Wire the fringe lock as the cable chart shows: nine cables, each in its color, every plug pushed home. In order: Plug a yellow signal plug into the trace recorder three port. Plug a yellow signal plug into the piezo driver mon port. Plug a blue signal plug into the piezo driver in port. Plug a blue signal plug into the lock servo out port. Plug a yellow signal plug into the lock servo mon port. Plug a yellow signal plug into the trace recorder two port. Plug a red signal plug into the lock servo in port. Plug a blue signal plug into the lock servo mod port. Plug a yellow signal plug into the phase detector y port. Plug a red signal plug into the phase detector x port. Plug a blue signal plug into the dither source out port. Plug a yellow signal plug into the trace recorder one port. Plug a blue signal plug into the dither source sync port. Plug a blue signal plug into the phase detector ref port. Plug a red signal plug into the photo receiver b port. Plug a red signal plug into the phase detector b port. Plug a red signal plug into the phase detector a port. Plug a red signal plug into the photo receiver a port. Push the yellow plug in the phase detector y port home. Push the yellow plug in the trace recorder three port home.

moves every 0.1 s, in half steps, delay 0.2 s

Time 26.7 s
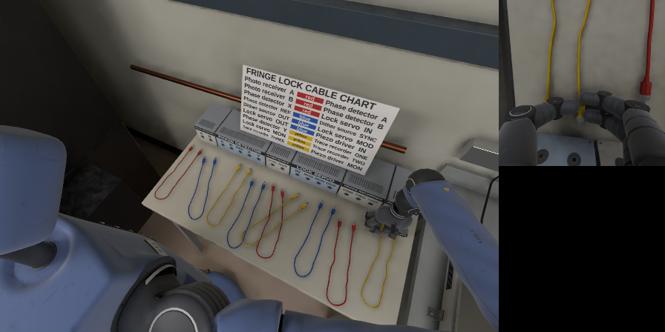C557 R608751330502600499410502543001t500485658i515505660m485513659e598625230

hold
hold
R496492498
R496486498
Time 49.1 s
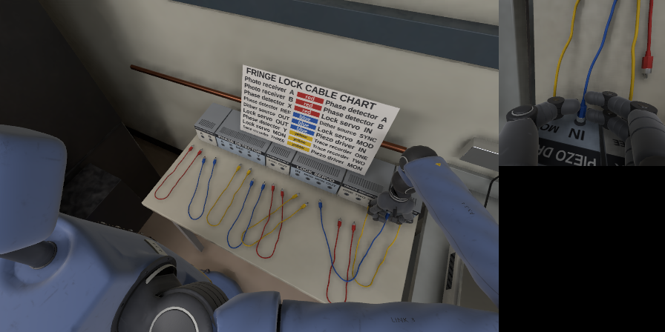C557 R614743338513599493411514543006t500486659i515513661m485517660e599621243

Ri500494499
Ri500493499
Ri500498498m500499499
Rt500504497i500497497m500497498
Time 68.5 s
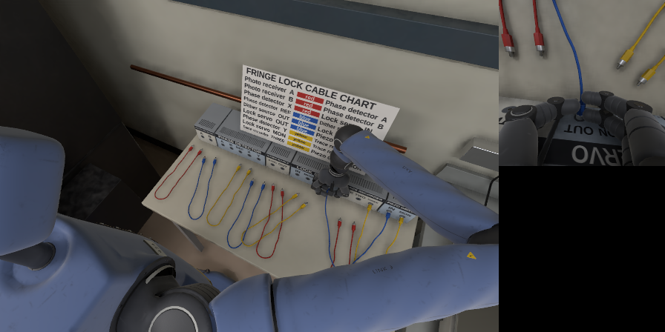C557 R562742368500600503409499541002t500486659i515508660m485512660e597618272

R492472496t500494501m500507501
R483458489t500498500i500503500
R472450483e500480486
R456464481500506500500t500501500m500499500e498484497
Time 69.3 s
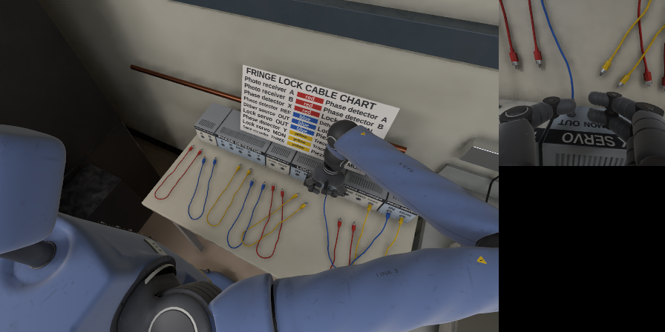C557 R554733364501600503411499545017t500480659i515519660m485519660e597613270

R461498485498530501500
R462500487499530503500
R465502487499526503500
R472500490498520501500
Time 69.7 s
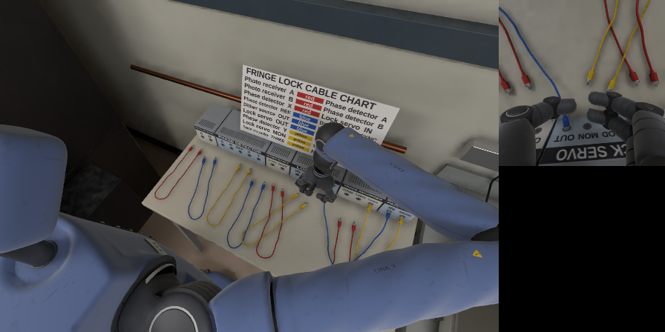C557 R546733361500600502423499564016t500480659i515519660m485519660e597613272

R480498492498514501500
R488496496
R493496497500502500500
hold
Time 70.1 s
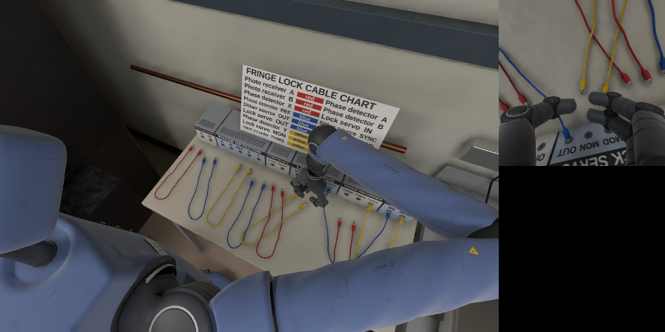C557 R540733359500600501434499576016t500480659i515519660m485519660e597615274

hold
R487518492
R478540486500502500500
R477550484e503526505
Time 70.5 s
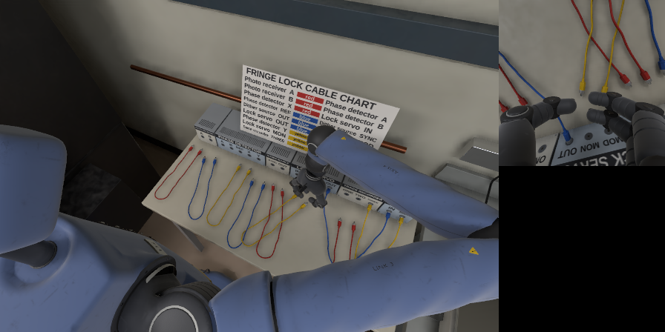C557 R540733359499600501435499576016t500480659i515519660m485519660e597615274

R482546488e502522506
R489542495
R496538501
R497528499
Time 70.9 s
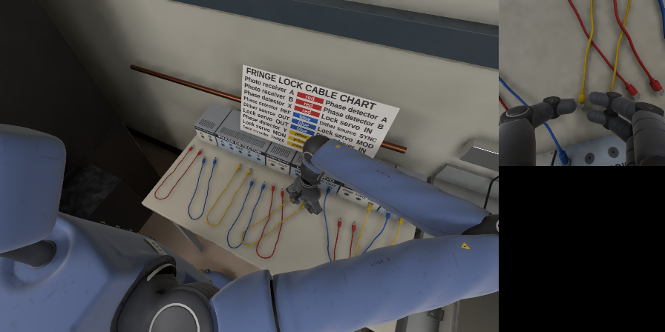C557 R536743356499600501436499577016t500480659i515519660m485519660e597619277

R498518497
R497510499
R497506499
hold
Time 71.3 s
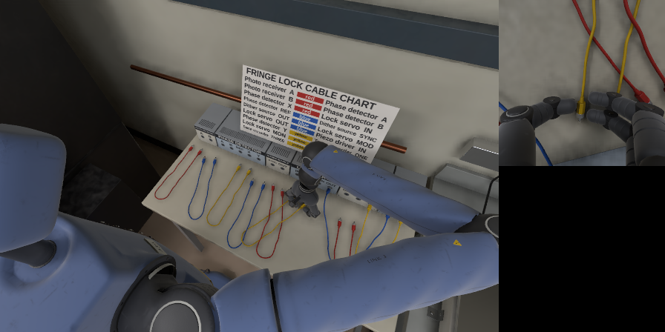C557 R536750356499600501436499577016t500480659i515519660m485519660e597623278

hold
Rt500504500i500495500m500495500
R497500499
Rt500504500m500495500
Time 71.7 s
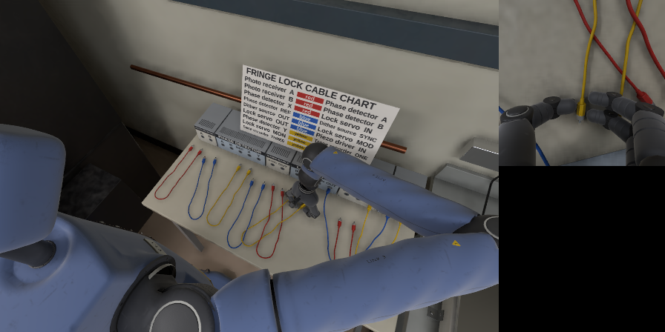C557 R536751356499600501436499577016t500480658i515519660m485519660e597624278

Rt500499500i500496500m500500501
Ri500495500m500501500
Rt500498500
Ri500495500
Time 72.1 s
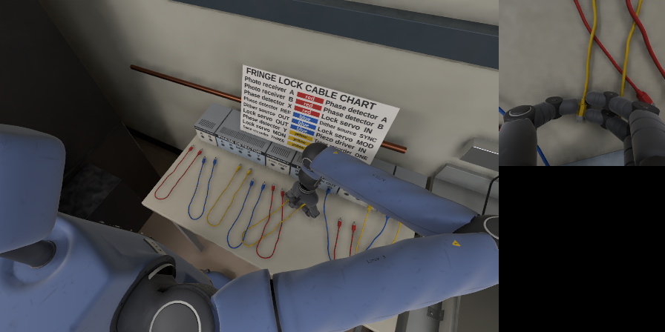C557 R536751356499600501436499577008t500483658i515514660m485515660e597624278

Rt500503499i500499499m500498499
Rt500509496i500495497m500493497
Rt500515492i500491494m500488494
Rt500515492i500489494m500487494
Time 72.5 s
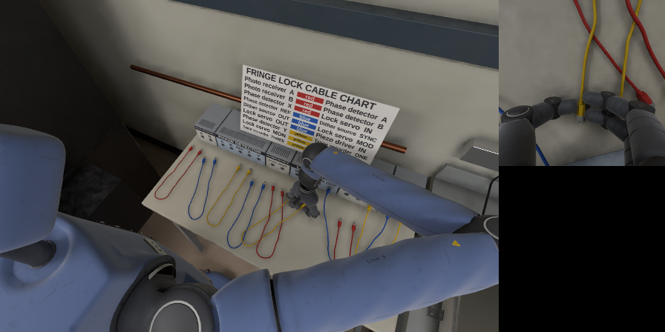C557 R536751356499600501436499577008t500482658i515510660m485515660e597624278

Rt500514492i500488494
hold
R496492498m500487494
R497484499
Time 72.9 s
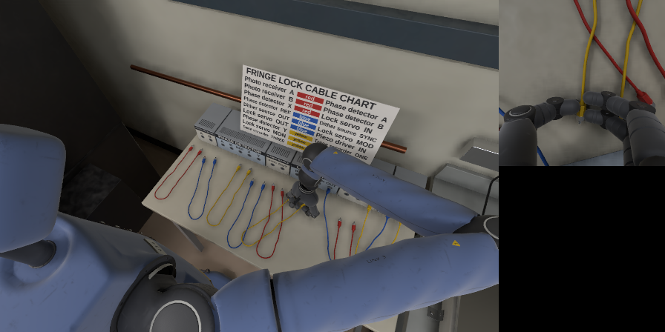C557 R536751356499600501436499577004t500485657i515511659m485514659e597624278

R502470503t500512494i500489494m500488494
R509458506499498498500t500509496i500491495m500490495e501476490
R518458517498492497500e497472502
R525466527495486496500e493476519
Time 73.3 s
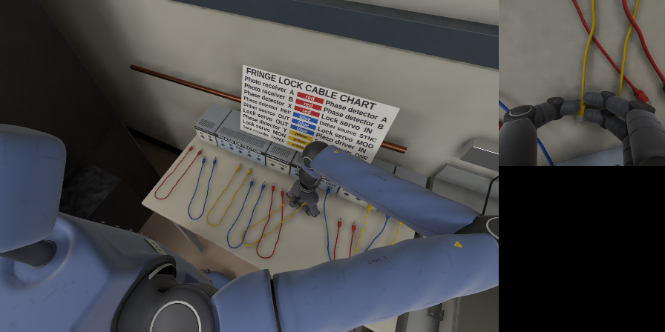C557 R536748357499600501436499577004t500486657i515511660m485514660e597623277

R526478531493476493500t500510495
R522488529492468488500
R521496527491466487500t500511493i500490495m500490495e480472559
R522496529491466487500t500513493i500489495m500489495e475452563
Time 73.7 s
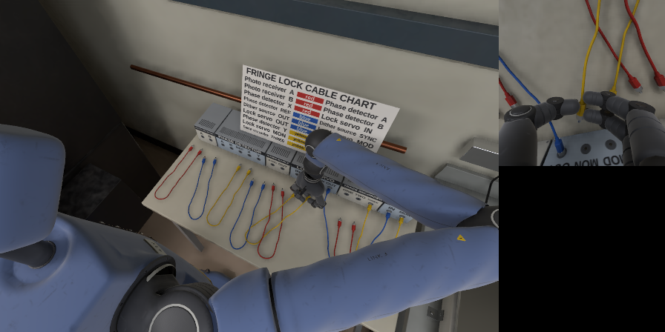C557 R541741361502600498428503569003t500485658i515510659m485512659e596617281

R522496526492470488500t500514492i500488494m500488494e478462551
R519498521493476490500t500515491i500487493m500487493
R514502514496482493500t500516491m500486493
R511502512498488497500
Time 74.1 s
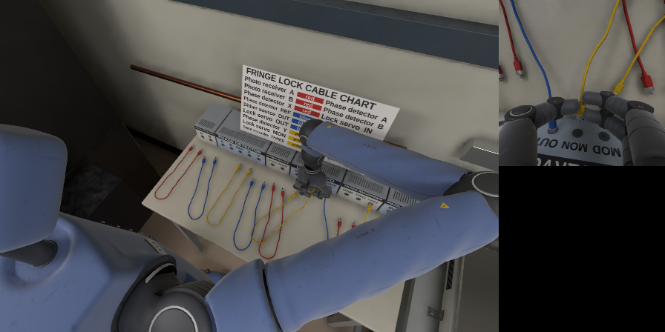C557 R547741367512599494414513549002t500486658i515509660m485512660e591609293

hold
R498498501501500497500
R497496499501500497500
hold
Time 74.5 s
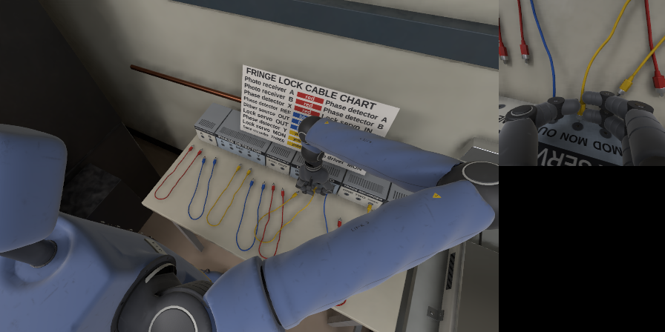C557 R550742370515599492410517540002t500486659i515509660m485512660e590609297

hold
hold
hold
R498496501503500498500
R502496506507502496500
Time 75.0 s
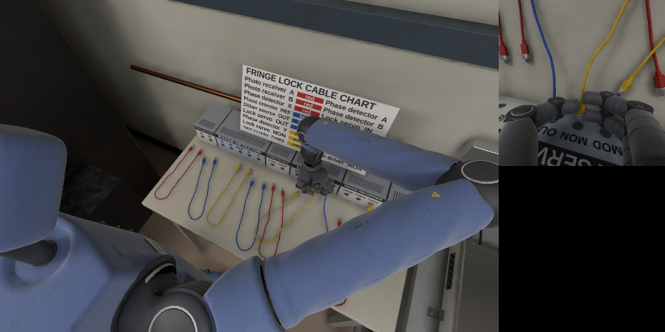C557 R550742370516598493410518540002t500486659i515509660m485513661e589608298

R503496508
R504498509
R503498512502500499500
R503496512
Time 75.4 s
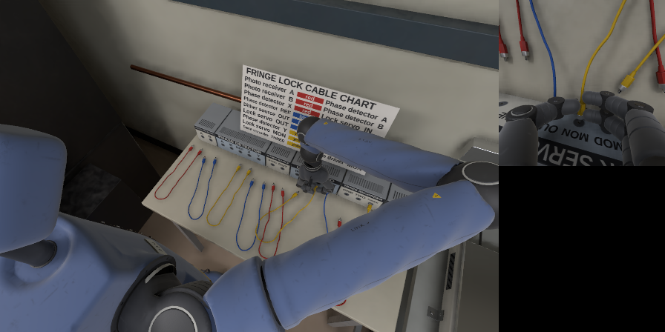C557 R551742371518598495411518542002t500486659i515509660m485513661e590609297

R504494517t500517489i500486492m500485492
R507494522
R506494523
hold
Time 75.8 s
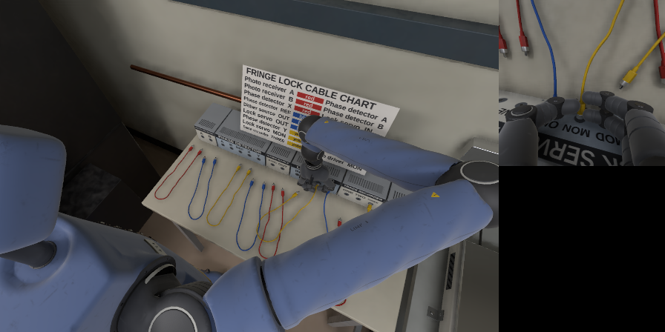C557 R552742373518598496411518542002t500486659i515509660m485512661e589609298

R503496515
hold
Ri500486492
R502496511t500515490i500488493m500488493
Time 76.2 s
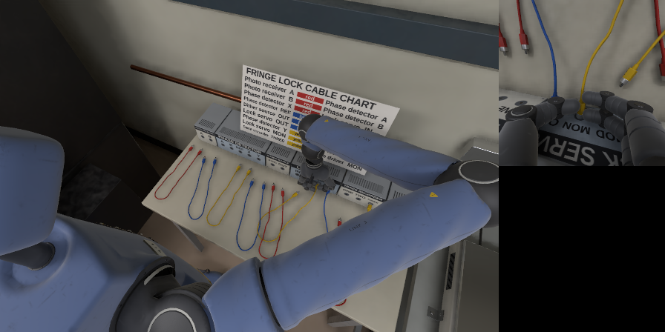C557 R552742374518598495411518542002t500486659i515509660m485512661e589609299

R499496506t500506495i500497497m500496496
R498494504t500497498i500506499m500504498
R497492502t500494499i500509500m500506499
R493486500t500494500i500510500m500507500
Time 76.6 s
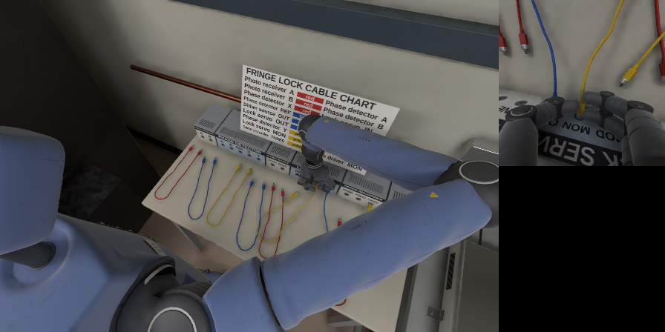C557 R552742374518598496411518542003t500485659i515510660m485512660e589609299

R489474498i500506501m500507501
R478462493t500499500i500502500
R465452487m500502500e498476494
R456460488501506504500m500499500e496478498
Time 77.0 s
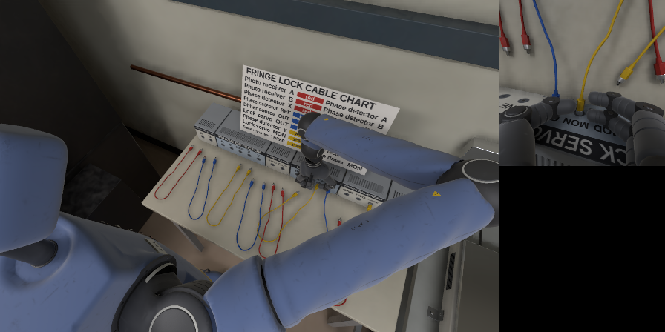C557 R551739374518598496411518542017t500479658i515519660m485520660e589608298

R456478491502516506500m500498500
R461492495504526509500
R469498497505530511500
R473498496506532513500
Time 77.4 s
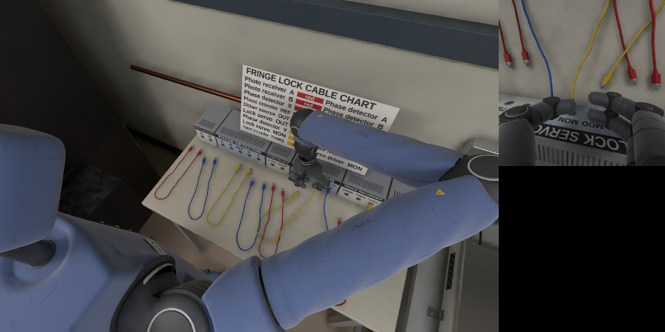C557 R542733372515599496414515549017t500480658i515519660m485519660e588603298

R472500494506532513500
R472498494505530511500
R472498497505528511500
R476498499504524509500
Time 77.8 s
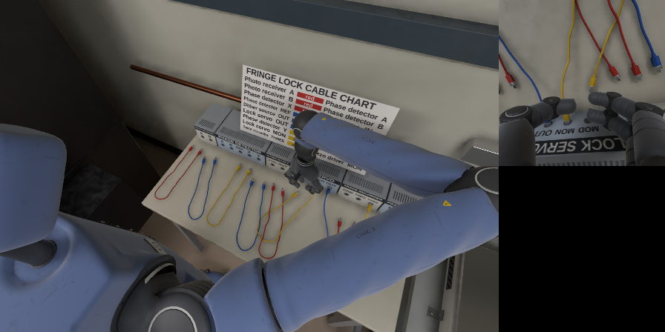C557 R537733371506600498427505568016t500480658i515519660m485519660e591607293

R483500497503518508500e504508485
R489500498502510503500e506504487
R494498499501504502500
hold
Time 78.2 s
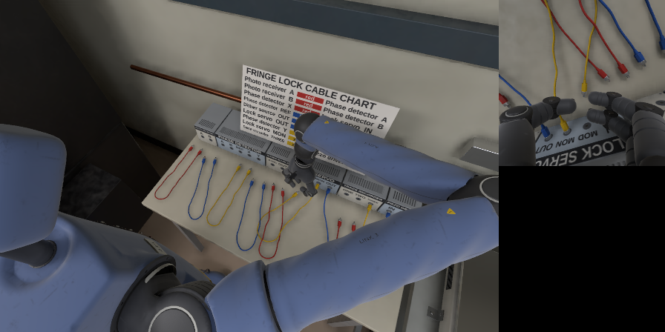C557 R533733371500600500439500579016t500480658i515519660m485519660e592609290

hold
R494500499501498502500
R488518496505490504500
R481536493509484506500
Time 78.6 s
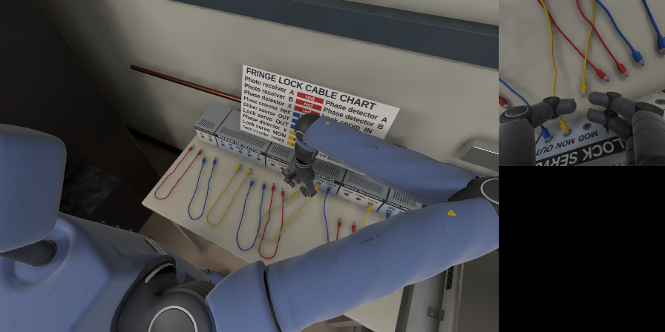C557 R532733371499600501440499580016t500480658i515519660m485519660e592609290

R481546493509488506500
R484544494
R488542496e500524507
R492538498
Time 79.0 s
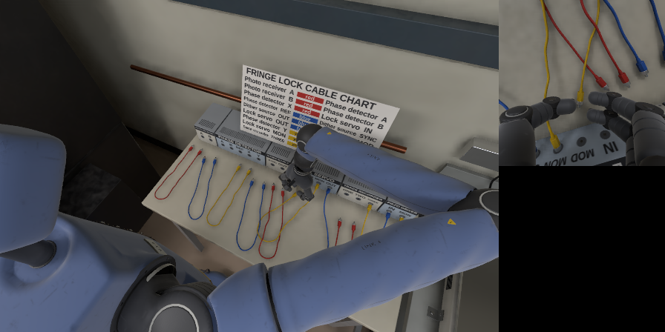C557 R529742370495600505433493574016t500480658i515519660m485519660e594615287

R494528499
R498518497
R498512497
R499506498
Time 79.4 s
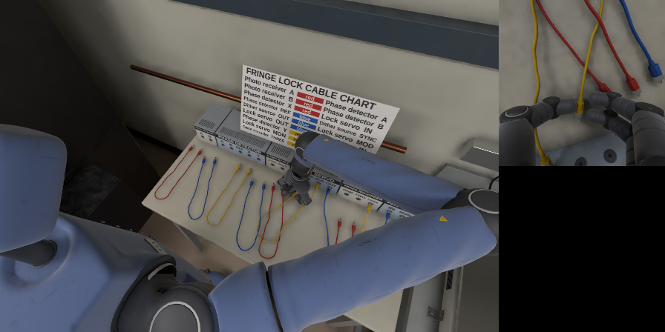C557 R528749370495600505433493574016t500480658i515519660m485519660e594619289

R499504498
hold
Ri500499501
Rt500504500i500496501m500495500
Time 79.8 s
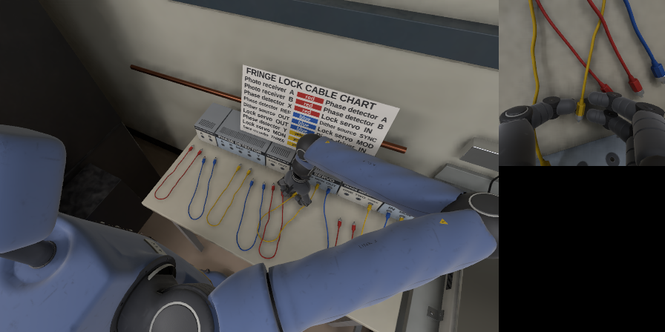C557 R528750370494600506434492574016t500480658i515519659m485519660e594621288

R496504498
Rt500504500i500496500m500495500
Rt500504500i500495500m500495500
Rt500499500m500499500
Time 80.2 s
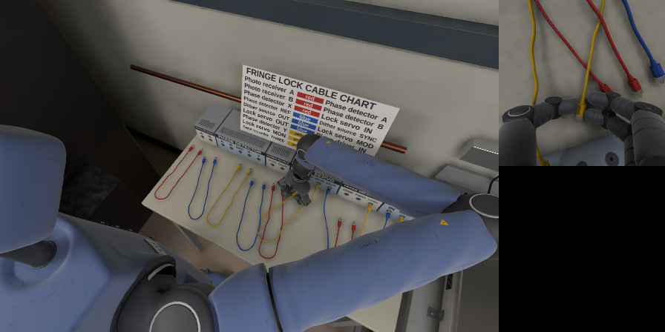C557 R528750370494600506434491574010t500483658i515517660m485515660e594621288

Rt500498500
Ri500495500m500501499
Ri500495500m500501500
hold
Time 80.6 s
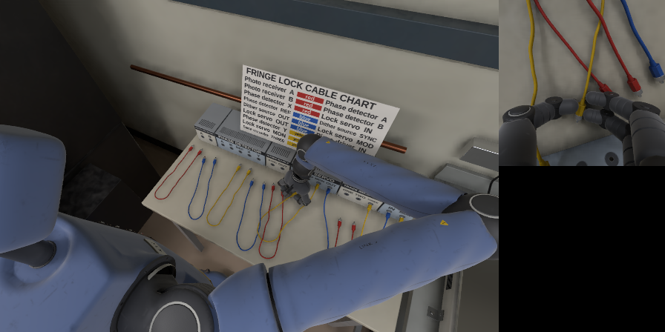C557 R528750370493600506434491574009t500483658i515515660m485513660e594621288

Ri500496500
Ri500496500
Ri500495500
hold
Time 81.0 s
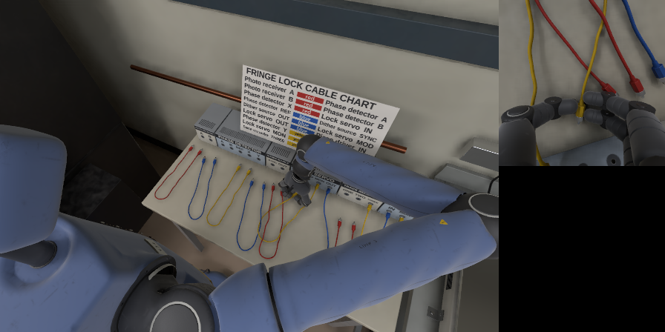C557 R528751369494600506434492574007t500482658i515510660m485514660e594621288

Rt500503499i500498499m500497499
Rt500510496i500494496m500492496
Rt500515492i500490493m500488493
R497496499t500516492i500488493m500487493
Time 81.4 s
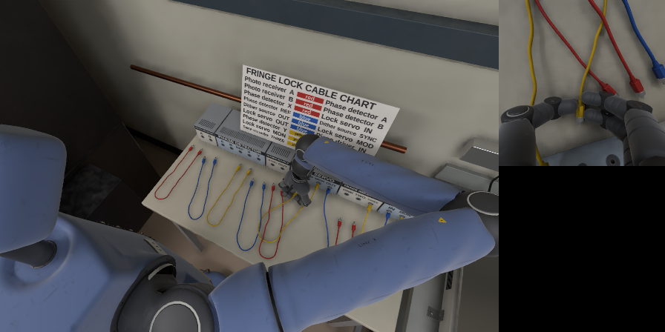C557 R528751369495600506434492574006t500482658i515508660m485514660e594621289

R497490499t500515492m500487493
R499478496t500513493i500489494m500488495
R505462489t500510495i500491496m500491496
R514448478m500490496
